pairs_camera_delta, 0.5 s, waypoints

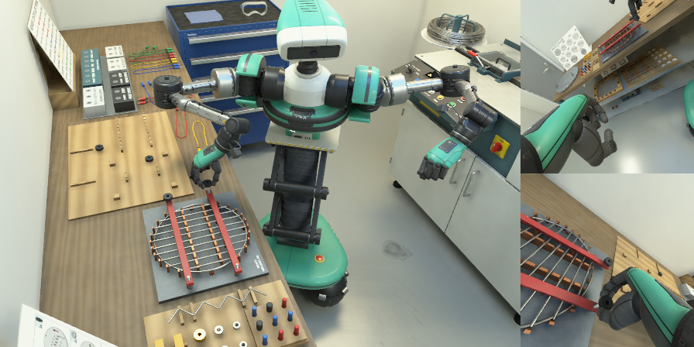R -170 31 1366, -2 79 62, -99 9 -14, 20, tips 15 28 124, 24 61 126, 7 65 125, -10 42 56, -22 42 51. L 505 13 1276, -2 78 62, 86 -30 41, 5, tips 18 -32 106, 18 -61 108, 6 -44 74, -10 -41 66, -22 -39 59. Base. Camera 965, 1 -78 -63

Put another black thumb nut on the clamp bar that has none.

R: position x=+5 y=+1 z=+0 rotation rx=+0.0 ry=+0.4 rz=-0.1 grip=-15 thumb thumb_x=+1 thumb_y=+10 thumb_z=-2 index index_x=-1 index_y=-6 index_z=-1 middle middle_x=-1 middle_y=-3 middle_z=-1 ring ring_x=+0 ring_y=+0 ring_z=+0 little little_x=+1 little_y=-1 little_z=+1 | L: position x=+0 y=+0 z=+0 grip=+1 thumb thumb_x=+0 thumb_y=+1 thumb_z=+0 index index_x=+0 index_y=+1 index_z=+0 middle middle_x=+0 middle_y=+0 middle_z=+0 ring ring_x=+0 ring_y=+0 ring_z=+0 little little_x=+0 little_y=+0 little_z=-1
